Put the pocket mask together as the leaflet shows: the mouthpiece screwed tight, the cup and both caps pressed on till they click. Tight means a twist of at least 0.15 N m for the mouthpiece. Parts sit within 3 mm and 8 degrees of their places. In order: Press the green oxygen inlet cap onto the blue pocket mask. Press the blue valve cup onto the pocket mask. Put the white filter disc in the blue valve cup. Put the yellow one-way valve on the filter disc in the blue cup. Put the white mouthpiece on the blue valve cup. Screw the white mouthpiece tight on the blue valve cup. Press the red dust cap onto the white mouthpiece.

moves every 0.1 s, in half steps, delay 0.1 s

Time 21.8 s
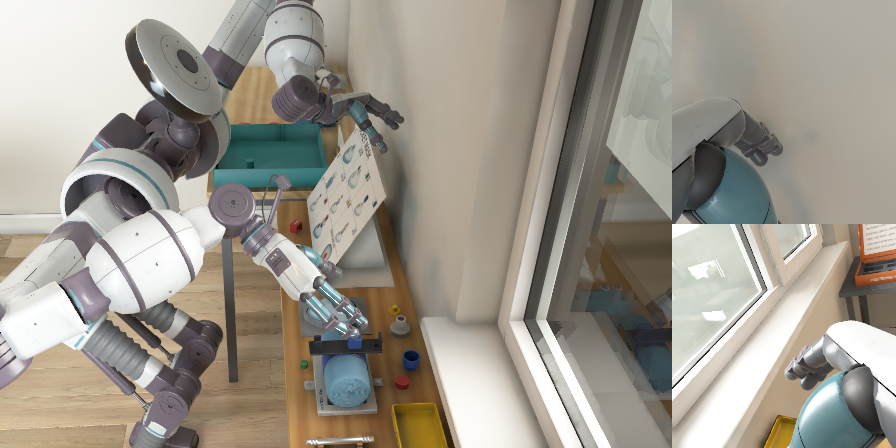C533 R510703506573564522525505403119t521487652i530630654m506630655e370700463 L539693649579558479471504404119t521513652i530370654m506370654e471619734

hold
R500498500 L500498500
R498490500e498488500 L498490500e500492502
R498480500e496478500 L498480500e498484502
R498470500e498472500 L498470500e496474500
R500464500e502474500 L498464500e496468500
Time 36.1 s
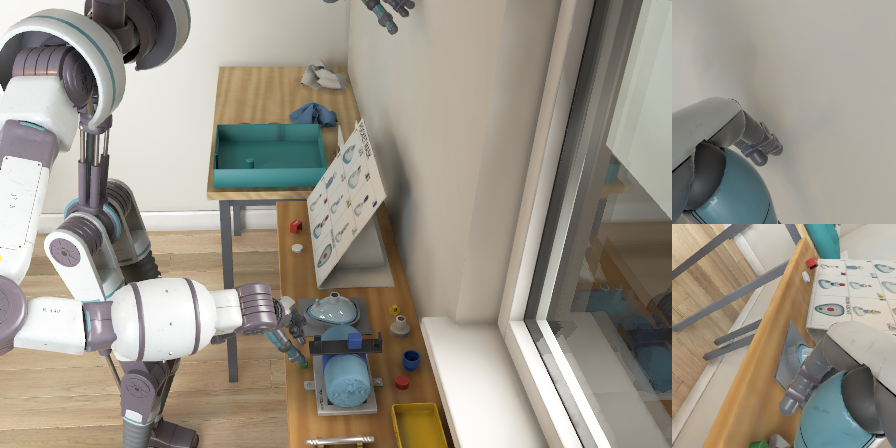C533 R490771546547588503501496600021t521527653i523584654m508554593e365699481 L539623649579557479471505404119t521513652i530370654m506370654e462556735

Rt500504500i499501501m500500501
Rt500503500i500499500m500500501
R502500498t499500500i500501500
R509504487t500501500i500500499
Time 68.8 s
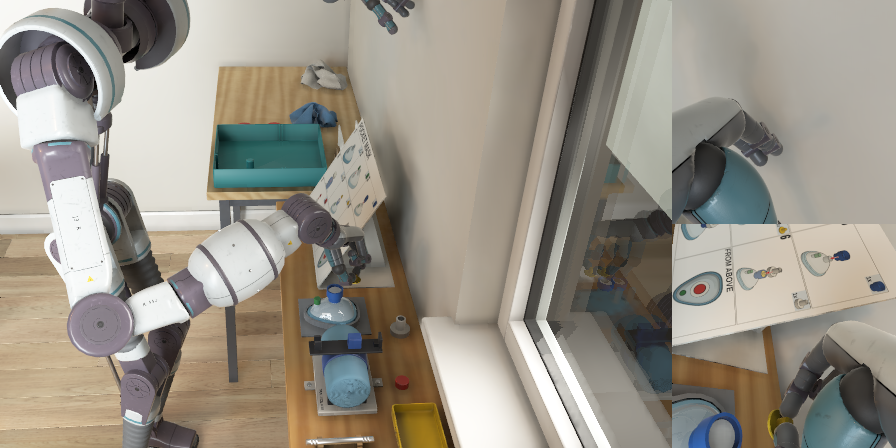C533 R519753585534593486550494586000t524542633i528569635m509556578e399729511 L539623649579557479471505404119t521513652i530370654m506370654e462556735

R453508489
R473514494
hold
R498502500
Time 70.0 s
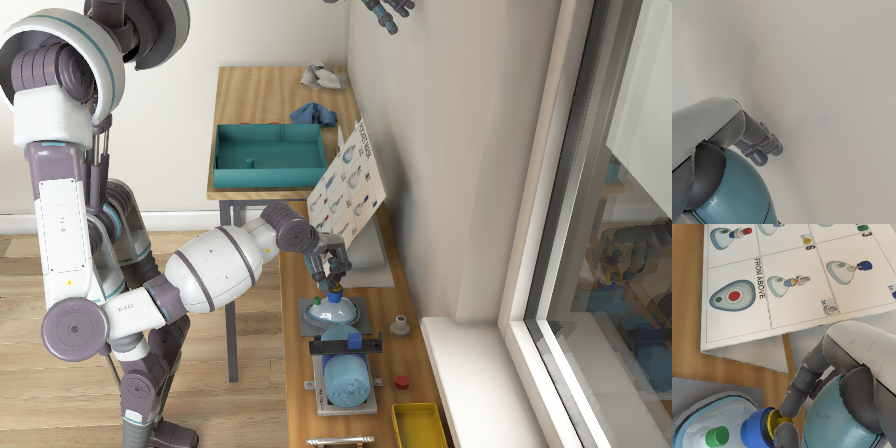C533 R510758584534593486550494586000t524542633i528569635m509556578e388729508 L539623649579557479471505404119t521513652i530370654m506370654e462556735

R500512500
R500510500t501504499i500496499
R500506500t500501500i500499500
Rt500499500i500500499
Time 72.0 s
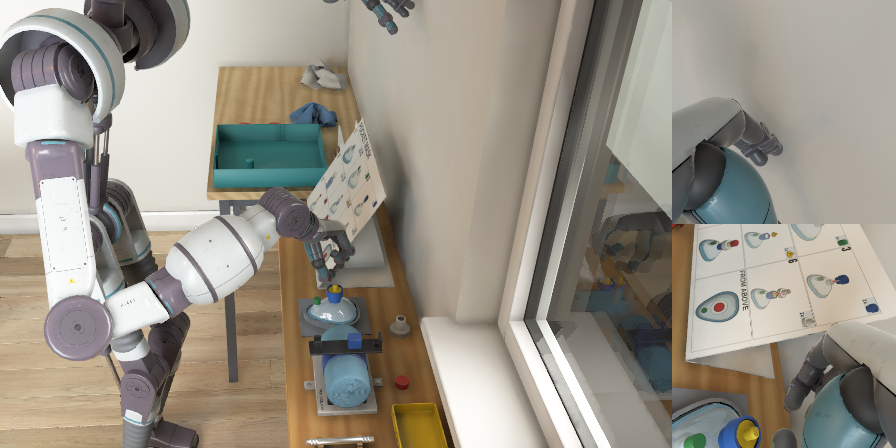C533 R510749584535593486550494586009t524537633i526579636m509555593e391727506 L539623649579557479471505404119t521513652i530370654m506370654e462556735

hold
Rt500497504i500505506m499500505
Rt500483515i500521517m498505526
Rt501467519i504538518m498532551
Rt499458513i504538509m500562552
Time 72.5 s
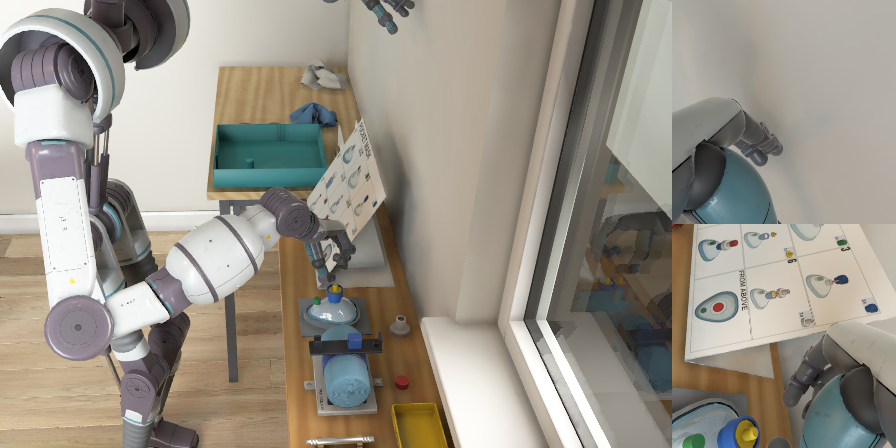C533 R510749584535593486550494586028t524527645i526595650m507556612e391727506 L539623649579557479471505404119t521513652i530370654m506370654e462556735

Ri506526500m502565531
Rt497483499i505511499m502538508
Rt498492498i504505499m501519500
hold
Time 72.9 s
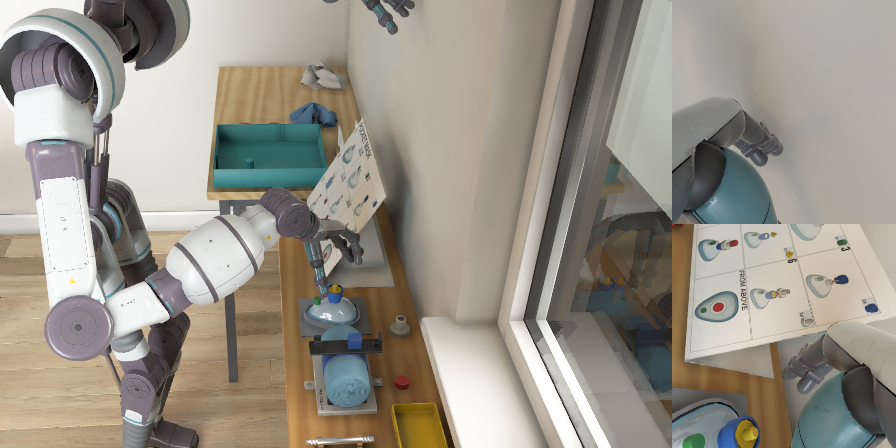C533 R510749584535593486550494586117t522489653i533629654m509623654e391727507 L539623649579557479471505404119t521513652i530370654m506370654e462556735

Rm500505500
hold
R504502498t500507501i500494501m500498500
R516506493502496504500t500511502i500491501m500494500
R531510490503490508500t500512501i500489501m500491500
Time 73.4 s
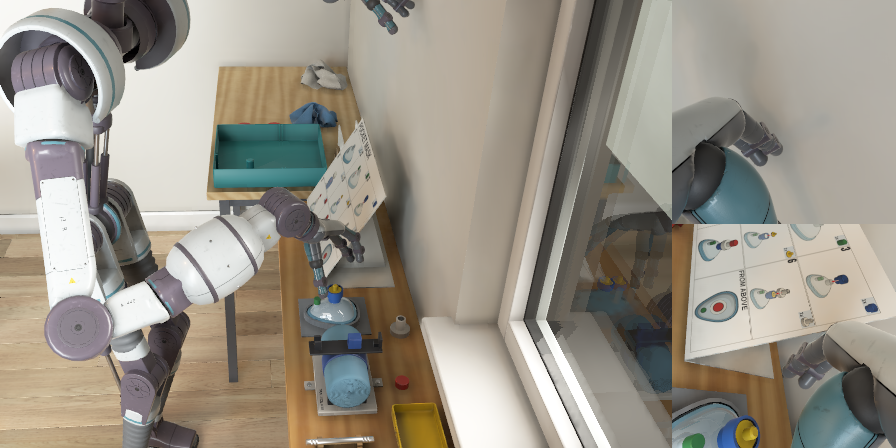C533 R511749584535593486550494586119t522488652i534628654m509629654e391727507 L539623649579557479471505404119t521513652i530370654m506370654e462556735

R549516482503486510500t500511500i500490500m500490500
R563522479503484512500t500511500i500490500m500489500
R572524475503482514500t499511500i500490500m500489500e573486515
R580524472503478516500t500511500i500490500m500489500e582486522
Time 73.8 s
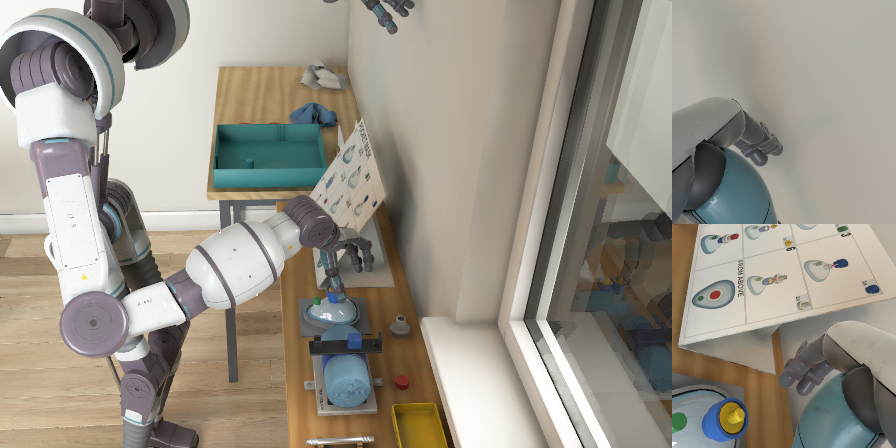C533 R520753581530595491543496590091t522503653i534613655m509617654e400724506 L538623649579557479471505404119t521513652i530370654m506370654e462556735

R582528472505478516500t500511500i500489500m500490500
R578526474505478516500t500510500i500489500m500490500
R568524477503482514500t500510500i500489500m500489500
R559520480501484512500t500509500i500489500m500489500
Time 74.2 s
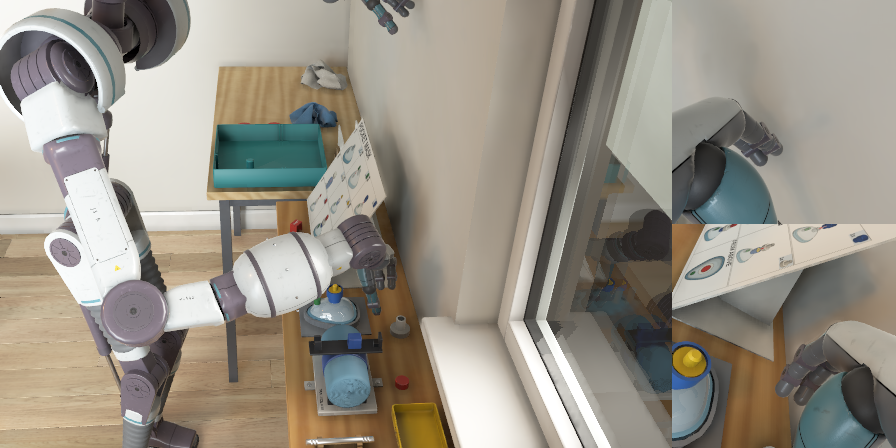C533 R534757576521598497530496595067t522515653i534601655m509605654e418721512 L539623649579557479471505404119t521513652i530370654m506370654e462556735

R543522485501488508500t500508500i500494500m500489500
R529516490500492506500t500507500i500495500m500494500
R514510495t500502500i500496500m500495500
Rt500503500m500496500
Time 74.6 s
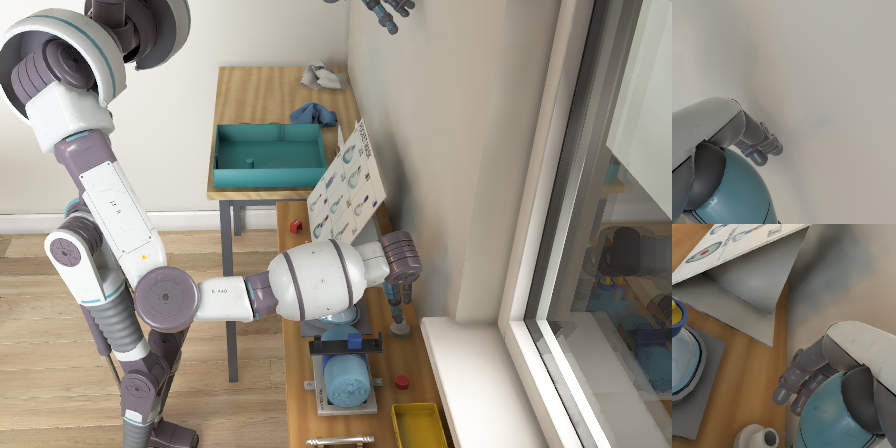C533 R545763573513599502518496598042t521527653i534589655m509590654e430717517 L539623649579557479471505404119t521513652i530370654m506370654e462556735

Rm500498500
Rt500501500m500499500
R500502498m500499500
R500514498
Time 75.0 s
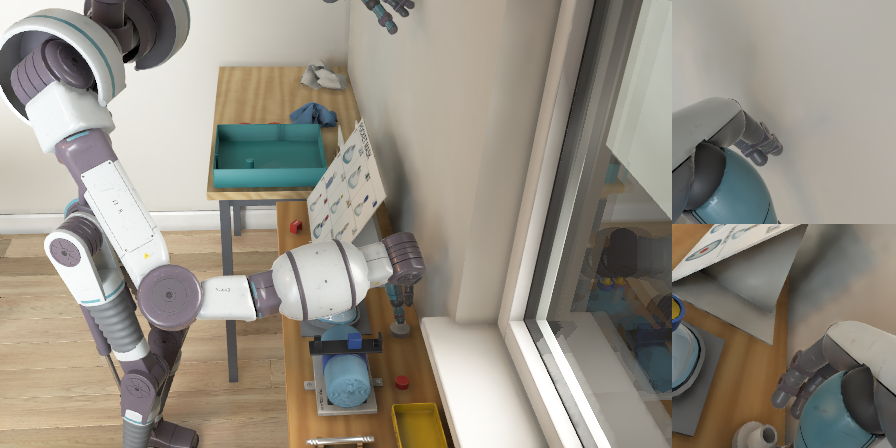C533 R546763572513599501518496598037t521530653i534586655m509587654e431717518 L538623649579557479471505404119t521513652i530370654m506370654e462556735

R500526500
R500534500
R502532500
R500530500
